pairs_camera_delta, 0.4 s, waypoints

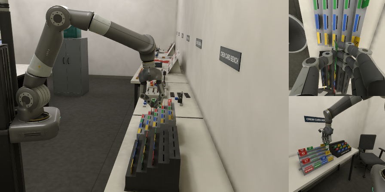R 48 33 1268, 14 96 24, 99 -12 -11, 0, tips 0 -12 175, 30 9 177, 0 9 178, -30 9 177. Base. Camera 567, 2 -97 -26

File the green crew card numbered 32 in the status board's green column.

position x=-7 y=-16 z=+100 rotation rx=+0.3 ry=-0.4 rz=+0.1 thumb thumb_x=+0 thumb_y=+9 thumb_z=-4 index index_x=+0 index_y=-4 index_z=-1 middle middle_x=+0 middle_y=-5 middle_z=-2 ring ring_x=+0 ring_y=-3 ring_z=-1 | base forward=+0 left=+0 turn_left=+0.0
